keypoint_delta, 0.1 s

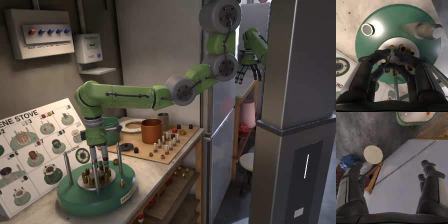R 471 315 1445, 0 100 0, -91 0 -41, 126, tips 18 -74 147, 18 74 147, -18 74 147, -18 -74 147. L -257 446 754, 0 100 0, 34 0 -94, 3, tips 18 10 146, 18 -9 147, -18 -5 145, -18 5 145. Base. Camera 542, -1 33 95, 100 4 0

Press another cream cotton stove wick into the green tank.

L501505499498500505501500497t500476486i500535478m500530481r500470481 B500500500
